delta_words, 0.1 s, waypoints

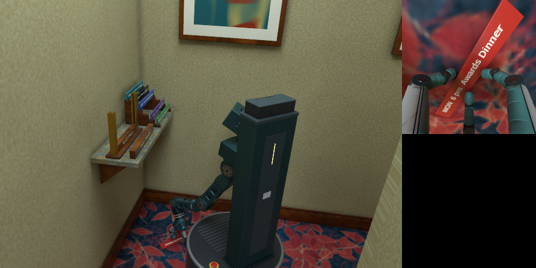R -68 1507 1639, -3 100 4, -56 -5 83, 56, tips 0 -37 153, 31 18 152, -30 18 152. Base. Camera 1529, 2 42 91, 100 -5 0

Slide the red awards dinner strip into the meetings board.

R right 4 up 4 near 3 tipright 1 open 13t500500500i508504502m492505503 B499500500
